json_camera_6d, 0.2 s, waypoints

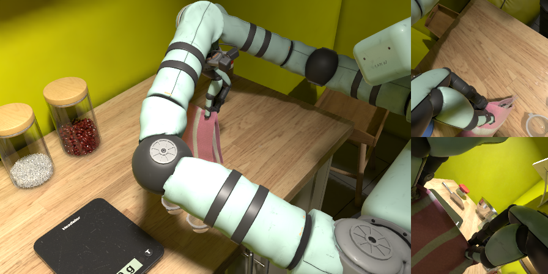R -72 -90 908, -25 92 32, -59 12 -80, 0, tips 14 31 105, 18 42 106, 3 40 105. L 13 -53 854, -25 91 32, -59 12 -80, 0, tips 12 -30 105, 18 -42 105, 3 -42 106. Camera 666, -4 -77 -64
{"right": {"position": [-0.072, -0.090, 0.908], "rotation": [0.769, 0.385, -0.510, -0.589, 0.120, -0.799], "gripper": 0.000, "thumb": [0.014, 0.031, 0.105], "index": [0.018, 0.042, 0.106], "middle": [0.003, 0.040, 0.105]}, "left": {"position": [0.013, -0.053, 0.854], "rotation": [0.768, 0.388, -0.510, -0.592, 0.123, -0.797], "gripper": 0.000, "thumb": [0.012, -0.030, 0.105], "index": [0.018, -0.042, 0.105], "middle": [0.003, -0.042, 0.106]}}

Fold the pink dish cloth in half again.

{"right": {"position": [-0.064, -0.093, 0.919], "rotation": [0.769, 0.385, -0.510, -0.589, 0.120, -0.799], "gripper": 0.000, "thumb": [0.018, 0.065, 0.087], "index": [0.015, 0.019, 0.092], "middle": [0.005, 0.030, 0.099]}, "left": {"position": [0.021, -0.056, 0.865], "rotation": [0.768, 0.388, -0.510, -0.591, 0.123, -0.797], "gripper": 0.000, "thumb": [0.017, -0.067, 0.086], "index": [0.015, -0.020, 0.094], "middle": [0.004, -0.028, 0.098]}}
